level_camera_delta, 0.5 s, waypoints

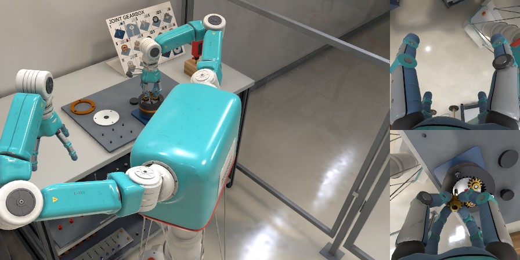R -130 945 1362, 0 100 0, 47 0 88, 20, tips 0 -17 123, 17 0 122, 0 17 123, -17 0 122. L -351 743 777, 0 100 0, 33 0 94, 126, tips 0 73 123, 73 0 123, 0 -73 123, -73 0 123. Base. Camera 1947, 4 64 77, 100 -6 0

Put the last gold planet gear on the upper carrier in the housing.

R505519505500499500486t500508496i488500494m500487494r512500494 L499500500 B500500500
